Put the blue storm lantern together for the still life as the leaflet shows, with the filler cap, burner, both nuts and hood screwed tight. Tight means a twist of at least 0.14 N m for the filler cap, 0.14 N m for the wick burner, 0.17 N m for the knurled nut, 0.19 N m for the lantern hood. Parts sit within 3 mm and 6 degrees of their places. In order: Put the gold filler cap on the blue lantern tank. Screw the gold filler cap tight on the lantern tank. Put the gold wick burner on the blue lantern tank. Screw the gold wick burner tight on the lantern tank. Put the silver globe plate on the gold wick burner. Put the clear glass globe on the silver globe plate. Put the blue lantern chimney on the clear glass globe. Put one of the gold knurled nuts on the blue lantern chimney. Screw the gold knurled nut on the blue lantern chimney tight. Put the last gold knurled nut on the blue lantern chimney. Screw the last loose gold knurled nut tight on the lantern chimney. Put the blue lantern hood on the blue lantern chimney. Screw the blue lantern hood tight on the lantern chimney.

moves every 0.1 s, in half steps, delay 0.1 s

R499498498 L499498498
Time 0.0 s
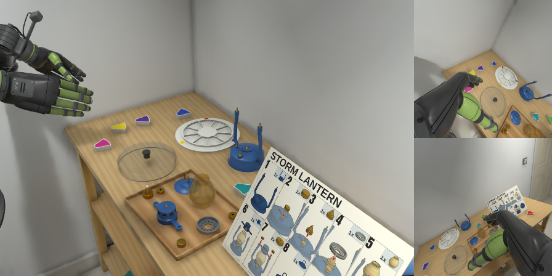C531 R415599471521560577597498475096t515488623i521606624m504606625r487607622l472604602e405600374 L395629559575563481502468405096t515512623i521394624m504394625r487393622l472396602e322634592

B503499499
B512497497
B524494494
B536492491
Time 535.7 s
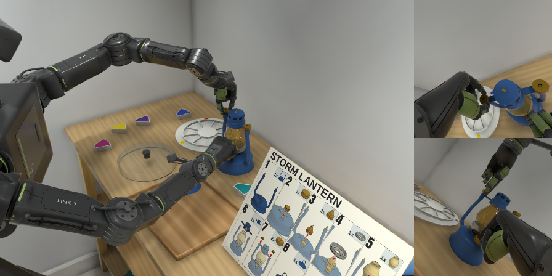C531 R508695550537572559539430560000t521544581i517548624m506544574r490540566l478538560e442668444 L508666574500600500433500426008t513469624i518437625m507456570r490458561l478459555e423619591

Lt498484497i503515496
Lt500483497i502516495
hold
Lt497497500i503502500
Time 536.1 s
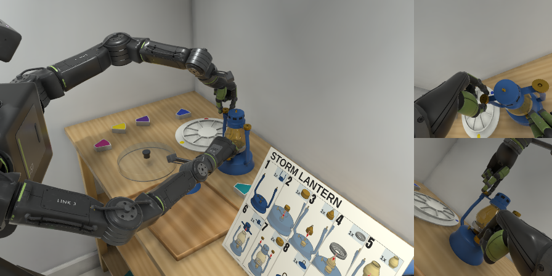C531 R508695550537572559539430560000t521544581i517548625m506544574r490540566l478538560e442668444 L508666574500600500433500426003t504466624i526441625m507456570r490458561l478459555e423619591

Lt496500500i503499500
Ri504484493 Lt495501500i505498500
Lt498502500i502496500
Lt504506500i496493500
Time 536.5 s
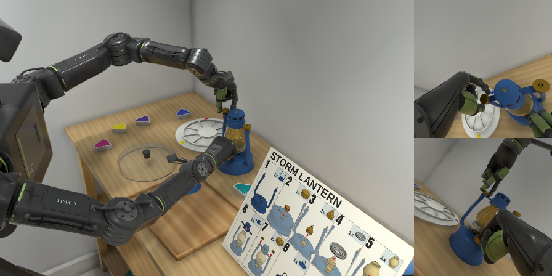C531 R508695550537572559539430560000t521544581i517548625m506544574r490540566l478538560e442668444 L508666574500600500433500426003t499466624i531441625m507456570r490458561l478459555e423619592

Lt512508500i489492500
Lt516507500i486494500
Ri504485493 Lt512503500i489499500
Lt506495499i495506499
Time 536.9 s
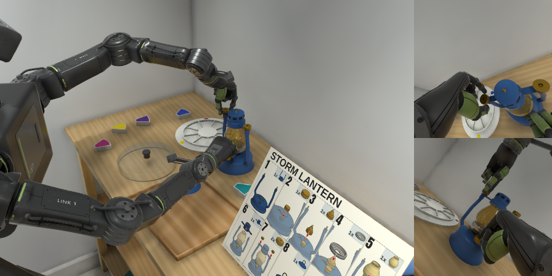C531 R508695550537572559539430560000t521544581i517548624m506544574r490540566l478538560e442668444 L508666574500600500433500426015t514474624i516432625m507456570r490458561l478459555e423619592

Lt502488497i500513497
Lt501485496i502515496
Lt498487497i502514497
Ri504484493 Li503513497
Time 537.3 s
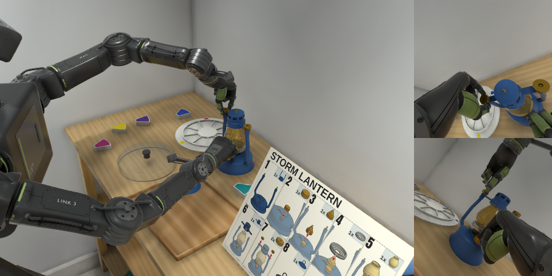C531 R508695550537572559539430560000t521544581i517548624m506544574r490540566l478538560e442668444 L508666574500600500433500426009t515470624i515437625m507456570r490458561l478459555e423619592

Lt497487497i504514496
Ri504485493 Lt497486496
Lt497485496i504515495
Lt498484497
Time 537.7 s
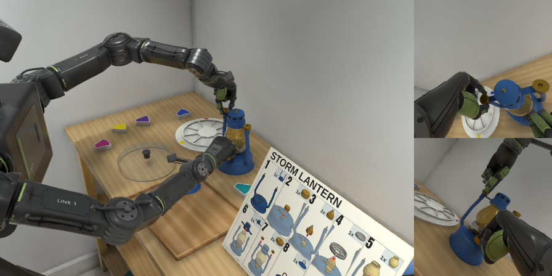C531 R508695550537572559539430560000t521544581i517548624m506544574r490540566l478538560e442668444 L508666574500600500433500426008t511469624i519437625m507456570r490458561l478459555e423619592

Lt499483497i502515496
Ri504484493 Lt501483497i501515496
hold
Lt497498500i504501500
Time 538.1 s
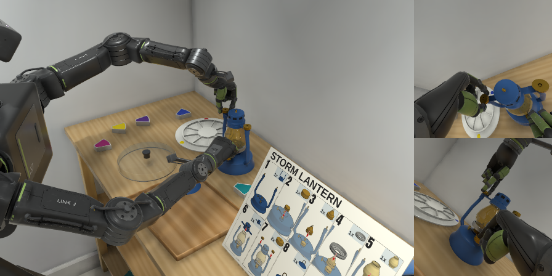C531 R508695550537572559539430560000t521544581i517548625m506544574r490540566l478538560e442668444 L508666574500600500433500426002t503466624i526442625m507456570r490458561l478459555e423619591

Lt496501500i505497500
Lt497502500i504496500
Ri504485493 Lt501504500i499494500
Lt509507500i492492500
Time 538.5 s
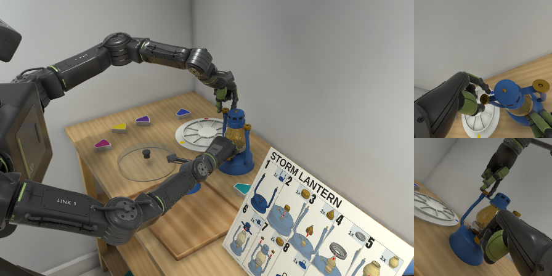C531 R508695550537572559539430560000t521544581i517547624m506544574r490540566l478538560e442668444 L508666574500600500433500426004t499467624i531440625m507456570r490458561l478459555e423619592

Lt514507500i486493500
Lt514505500i487496500
Lt509499499i493503499
Ri504484493 Lt504491498i498510498
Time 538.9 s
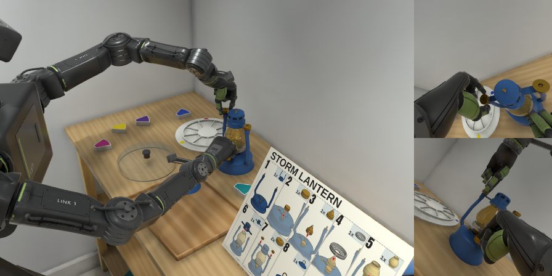C531 R508695550537572559539430560000t521544581i517548624m506544574r490540566l478538560e442668444 L508666574500600500433500426015t514474624i516432625m507456570r490458561l478459555e423619592

Lt501485497i501515497
Ri504485493 Lt498486497i502514497
hold
Lt497487496i503514496
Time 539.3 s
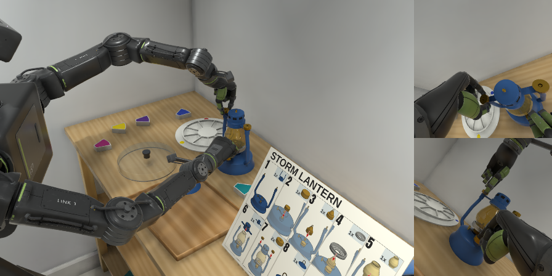C531 R508695550537572559539430560000t521544581i517548624m506544574r490540566l478538560e442668444 L508666574500600500433500426009t515470624i515436625m507456570r490458561l478459555e423619592

Lt497486496i504514495
Ri504484493 Lt497485496i505514495
Lt497484497i504515496
Lt498483497i503515496
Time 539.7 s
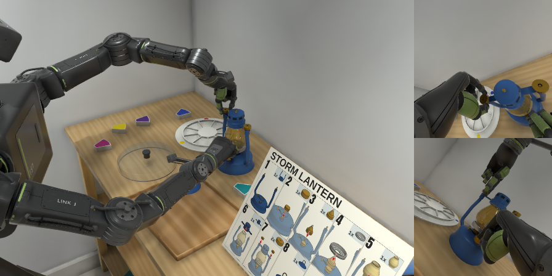C531 R508695550537572559539430560000t521544581i517548625m506544574r490540566l478538560e442668444 L508666574500600500433500426007t510469624i521438625m507456570r490458561l478459555e423619591

Lt500483497
Ri504485493 Lt502483497i500514496
Lt496497500i503501500
Lt495500500i504498500
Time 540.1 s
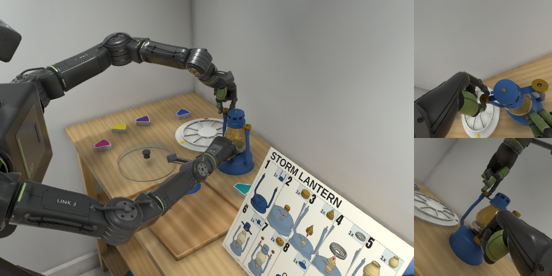C531 R508695550537572559539430560000t521544581i517548625m506544574r490540566l478538560e442668444 L508666574500600500433500426001t503465624i527443625m507456570r490458561l478459555e423619591

Lt495501499i504496500
Ri504484493 Lt499503499i501495500
Lt506506500i495493500
Lt513508500i488492500
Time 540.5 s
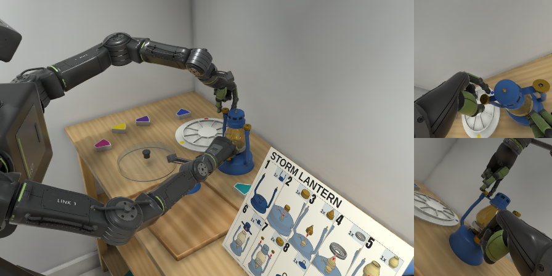C531 R508695550537572559539430560000t521544581i517548624m506544574r490540566l478538560e442668444 L508666574500600500433500426005t499467623i530439625m507456570r490458561l478459555e423619592

Lt516506500i486494500
Lt511501500i490499500
Lt505494499i496507499
Lt502487498i501514498
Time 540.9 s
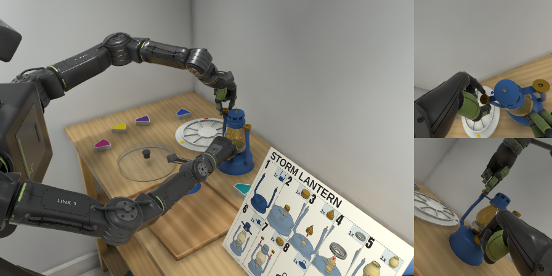C531 R508695550537572559539430560000t521544581i517547624m506544574r490540566l478538560e442668444 L508666574500600500433500426014t516473624i515432625m507456570r490458561l478459555e423619592

Ri503485493 Lt501485497i502515497
Lt497488497i502514496
Lt497488497i503514496
Lt497487496
Lt496486496i504515495
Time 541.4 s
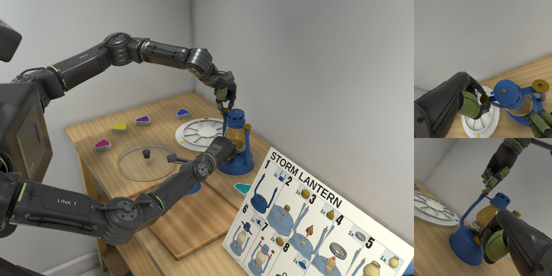C531 R508695550537572559539430560000t521544581i517548624m506544574r490540566l478538560e442668444 L508666574500600500433500426009t515469624i516436625m507456570r490458561l478459555e423619591

Ri503485494 Lt496485496i504515495
Lt497484497i504515496
Lt498483497i502515496
L499500502i501514496
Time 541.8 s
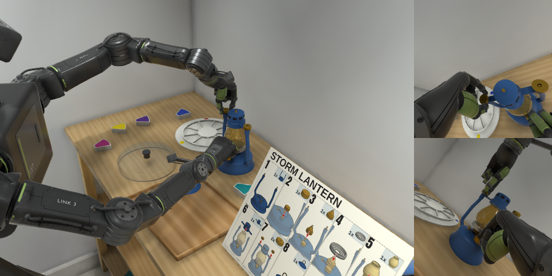C531 R508695550537572559539430560000t521544581i517547624m506544574r490540566l478538560e442668444 L508666574500600500433500426005t508468624i523440625m507456570r490458561l478459555e423619591

Lt502484497i499514496
Lt495498500i504500500
Lt494501499i505496500
Lt496502499i504494500
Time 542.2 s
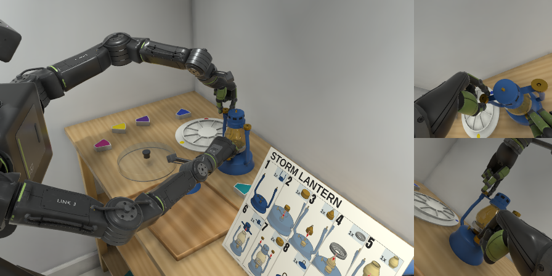C531 R508695550537572559539430560000t521544581i517547624m506544574r490540566l478538560e442668444 L508666574500600500433500426000t503465624i528444625m507456570r490458561l478459555e423619591

Lt502506499i498493500
Lt510508500i490492500
Lt515508500i485493500
Lt513503500i488497500
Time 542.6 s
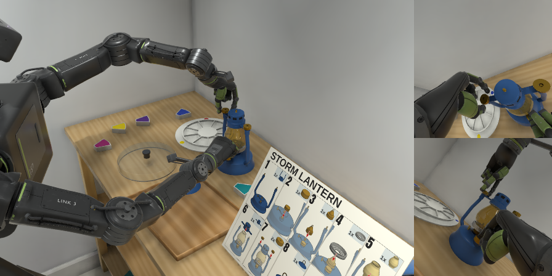C531 R508695550537572559539430560000t521544581i517547624m506544574r490540566l478538560e442668444 L508667574500600500433500426010t503470623i527436625m507456570r490458561l478459555e423619592

Lt508497499i494504499
Ri503487494 Lt503489498i499511498
Lt501485497i502515497
Ri502488495 Lt497487498i502514497
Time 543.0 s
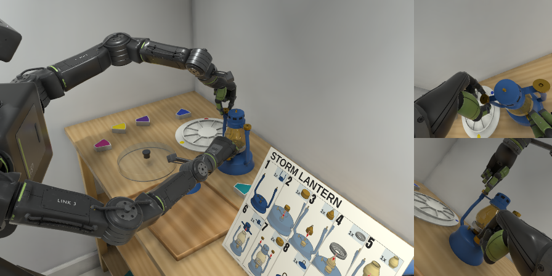C531 R508695550537572559539430560000t521544581i517547624m506544574r490540566l478538560e442668444 L508667574500600500433500426010t516471623i515435624m507456570r490458561l478459555e423619592

Ri503487494 Lt497488497
Lt497487497i503514496
Lt497487497i504515496
Ri503486493 Lt498486497i505515496
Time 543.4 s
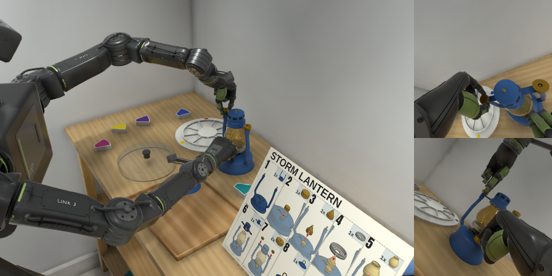C531 R508695550537572559539430560000t521544581i517548625m506544574r490540566l478538560e442669444 L508666574500600500433500426008t513469624i517436625m507456570r490458561l478459555e423619592

Ri503485493 Lt498485497i504515496
Ri503486493 Lt499484497i503515496
Ri503485493 Lt501483497i501515496
Li499515495
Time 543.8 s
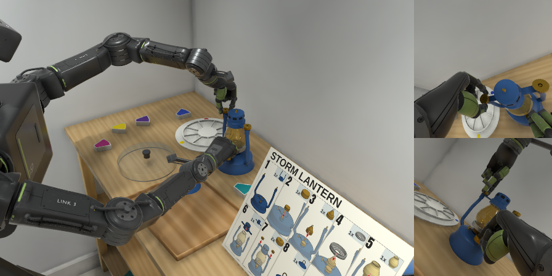C531 R508695550537572559539430560000t521544581i517549625m506544574r490540566l478538560e442669444 L508666574500600500433500426005t506467624i524439626m507456570r490458561l478459555e423619592

Lt497498500i503501500
Lt496501500i505498500
Ri503484493 Lt496502500
Lt500504500i500495500
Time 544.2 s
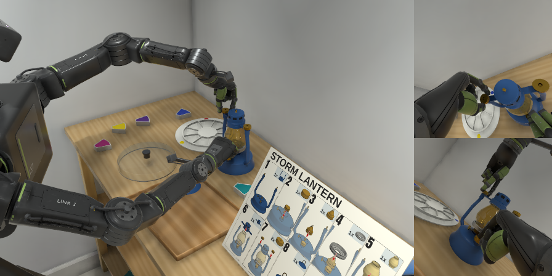C531 R508696550538572559539430560000t521544581i517549625m506544574r490540566l478538560e442669444 L508666574500600500433500426002t501466624i529441625m507456570r490458561l478459555e423619592

Ri504483493 Lt507507500i493493500
Ri504484493 Lt514508500i487492500
Lt515506500i487495500
Lt510500499i492501499
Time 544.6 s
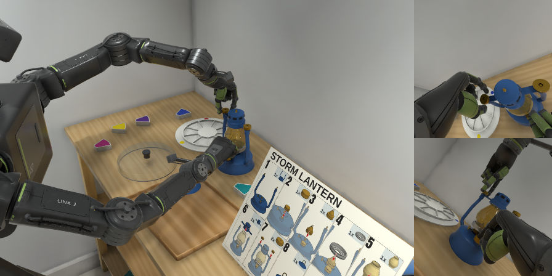C531 R508695550537572559539430560000t521544581i517548625m506544574r490540566l478538560e442669444 L508667574500600500433500426012t507472624i524434626m507456570r490458561l478459555e423619592

Lt504492498i497509498
Lt502485497i501514497
Lt498486497i502514497
hold
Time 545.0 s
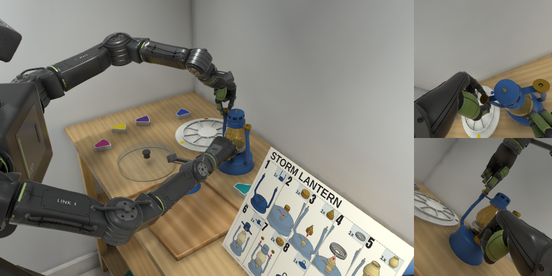C531 R508695550537572559539430560000t521544581i517548624m506544574r490540566l478538560e442669444 L508667574500600500433500426009t516470623i515436625m507456570r490458561l478459555e423619592

Lt497487497i502514496
Ri503485494 Lt497487497i503514496
Lt497486497i505514496
Lt497485496i505515495
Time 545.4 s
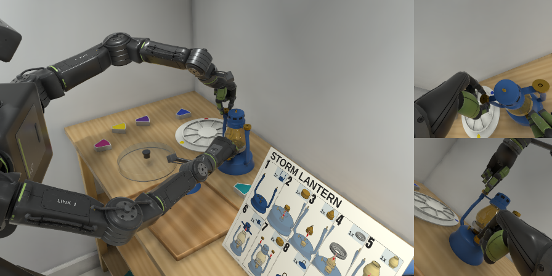C531 R508695550537572559539430560000t521544581i517547624m506544574r490540566l478538560e442669444 L508666574500600500433500426008t513469624i517437625m507456570r490458561l478459555e423619592

Lt498484496i504515495
Ri503485494 Lt499483497i501515496
Lt501483497i499515496
Lt497496500i503502500
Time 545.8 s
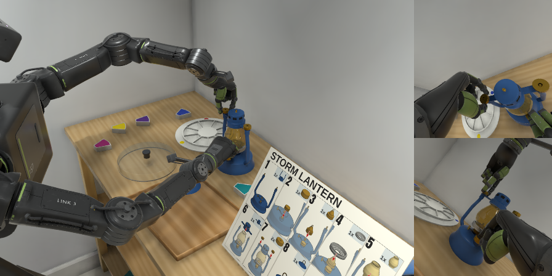C531 R508695550537572559539430560000t521544581i517547624m506544574r490540566l478538560e442668444 L508666574500600500433500426003t504467624i526442625m507456570r490458561l478459555e423619592

Lt496499500i504499500
Ri503486494 Lt496501500i505497500
Lt498502500i502496500
L501500498t504506500i496493500
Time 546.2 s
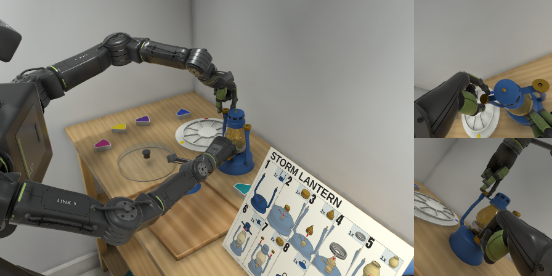C531 R508695550537572559539430560000t521544581i517547624m506544574r490540566l478538560e442668444 L508666574500600500433500426003t500466624i530441625m507456570r490458561l478459555e423619592

Ri502488495 Lt512508500i489492500
Lt516507500i486493500
Lt512502499i489498500
Ri499488495 Lt506495498i495505499
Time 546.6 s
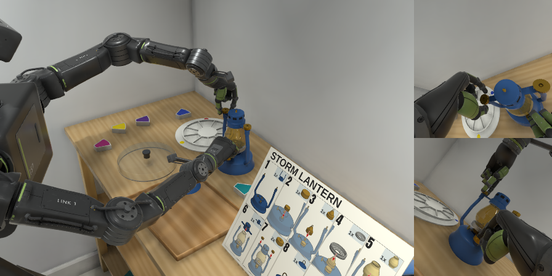C531 R508695550538572559539430560000t521544581i520548625m506544574r490540566l478538560e442668443 L508667574500600500433500426014t510473624i520433625m507456570r490458561l478459555e423619592

Lt502488498i500513498
Lt501485497i502516497
Lt498487497
Ri499488495 Lt497488497i502514496
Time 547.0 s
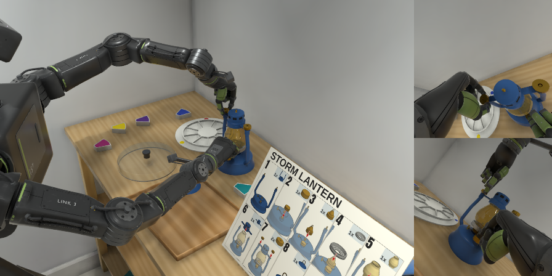C531 R508695550538572559539430560000t521544581i520548625m506544574r490540566l478538560e442668443 L508667574500600500433500426009t516470624i516436625m507456570r490458561l478459555e423619592

Lt496487497i503514496
Li504514495
Lt497485496i505514495
Ri502489495 Lt497484496i504515495
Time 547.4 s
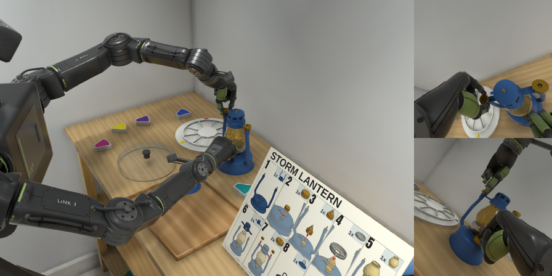C531 R508695550537572559539430560000t521544581i517548624m506544574r490540566l478538560e442669444 L508666574500600500433500426008t512469624i519437625m507456570r490458561l478459555e423619591

Lt498483497i503515496
Ri502488495
Ri503487494 Lt502484497i499514496
Lt496498500i503500500
